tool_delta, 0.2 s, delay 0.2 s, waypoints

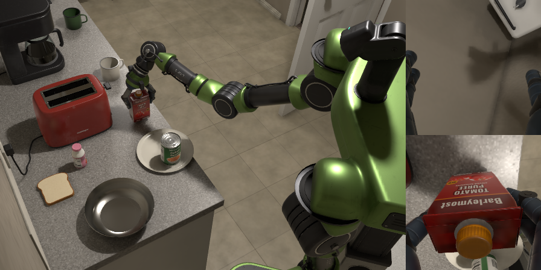R -183 1205 1223, 0 100 0, 86 0 51, 68, tips 0 -43 145, 12 42 147, -12 42 147. L 46 1305 308, -40 88 -26, 90 33 -28, 126, tips 0 75 145, 12 -74 147, -12 -74 147. Camera 2216, 4 75 66, 100 -6 0

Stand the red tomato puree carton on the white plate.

R483500470501501501485t500523496i500481497m500480497 L499500501500500500500
